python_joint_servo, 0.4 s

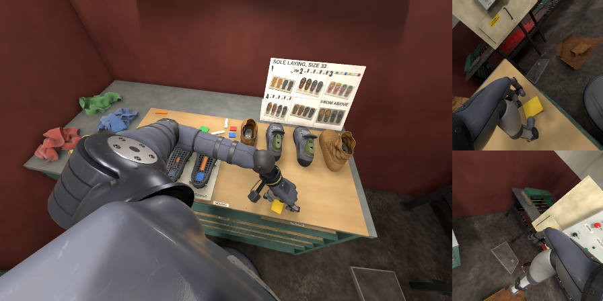R joints 71 91 -46 127 73 -91 57, 422 -422 364, 0 0 -100, 91 -42 0, 96, tips 15 -12 123, 21 106 124, 4 106 125, -13 107 122, -28 104 102. L joints 38 44 -70 116 56 -52 -10, 384 60 28, 0 0 -100, -28 96 0, 30, tips 16 -15 107, 16 -78 107, 6 -43 74, -10 -40 66, -21 -39 59. Torso joints 799. Base. Head 45 53. Camera 103 51 642, 42 42 -80, 70 -71 0
right.servo_j([1.241, 1.593, -0.808, 2.212, 1.276, -1.582, 1.003])
right.gripper.move(0.096)
right.move_thumb(0.015, -0.012, 0.123)
right.move_index(0.021, 0.106, 0.124)
right.move_middle(0.004, 0.106, 0.125)
right.move_ring(-0.013, 0.107, 0.122)
right.move_little(-0.028, 0.104, 0.102)
left.servo_j([0.657, 0.768, -1.223, 2.021, 0.972, -0.903, -0.172])
left.gripper.move(0.030)
left.move_thumb(0.016, -0.015, 0.107)
left.move_index(0.016, -0.078, 0.107)
left.move_middle(0.006, -0.043, 0.074)
left.move_ring(-0.010, -0.040, 0.066)
left.move_little(-0.021, -0.039, 0.059)
torso.move(0.799)
base.move(0.000, 0.000, 0.000)
head.move(0.780, 0.932)

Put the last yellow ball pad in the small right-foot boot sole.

left.servo_j([0.635, 0.758, -1.237, 1.976, 0.964, -0.864, -0.205])
left.move_ring(-0.010, -0.041, 0.066)
left.move_little(-0.022, -0.039, 0.059)
